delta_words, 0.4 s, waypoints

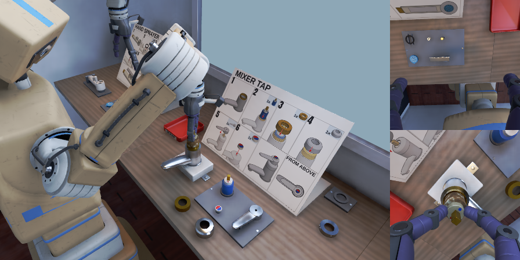R -4 531 661, 0 100 0, -18 0 -98, 19, tips 0 -17 145, 0 19 147. L -248 407 929, 0 100 0, 64 0 -77, 126, tips 0 75 146, 0 -74 147. Base. Camera 677, 0 62 79, 100 0 0

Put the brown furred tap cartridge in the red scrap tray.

R up 30 near 1 close 15t500517493i500472487 L right 0 tipaway 0 B500500500
